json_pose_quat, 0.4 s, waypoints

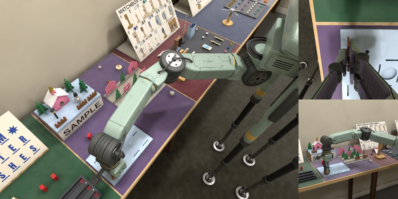R 551 571 52, 0 0 -100, 98 -20 0, 2. Base. Camera 350 707 827, 25 -52 -82, -90 -44 0
{"arm": {"position": [0.551, 0.571, 0.052], "rotation": [0.001, -0.775, -0.632, 0.000], "gripper": 0.002}, "base": [0.000, 0.000, 0.000]}

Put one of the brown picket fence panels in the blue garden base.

{"arm": {"position": [0.551, 0.571, 0.042], "gripper": 0.000}}
